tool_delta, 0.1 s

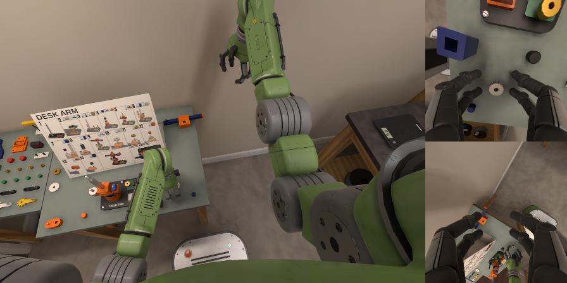R 79 522 580, -11 99 12, 67 16 -72, 49, tips 19 -33 146, 18 32 147, -18 33 147, -18 -34 147. L -169 833 256, 0 100 0, -33 0 95, 51, tips 18 34 147, 18 -34 147, -18 -34 147, -18 33 147. Base. Camera 858, 0 87 49, 100 0 0

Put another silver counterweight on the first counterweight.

R500500500500500500501i500501500m500500499r500500500 L500499510500500500501t500500500i500499500m500500500r500500500 B500500500
